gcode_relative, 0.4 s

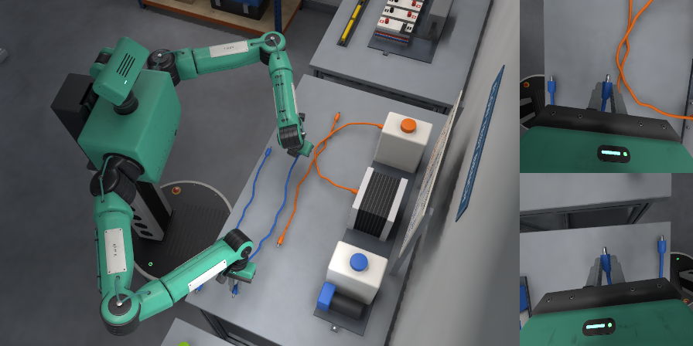R 481 -414 90, -4 -39 -92, -100 10 0, 17. L 596 146 94, 12 37 -92, 95 -31 0, 16. Base. Camera 748 -791 1564, -17 48 -86, 97 22 -7

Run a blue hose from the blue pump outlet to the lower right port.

T1 G91 G1 X24.3 Y11.1 Z39.8 A0.4 B0.0 C15.2 S0.0
T2 G91 G1 X19.4 Y-30.7 Z37.3 A-0.1 B0.1 C-15.3 S0.0
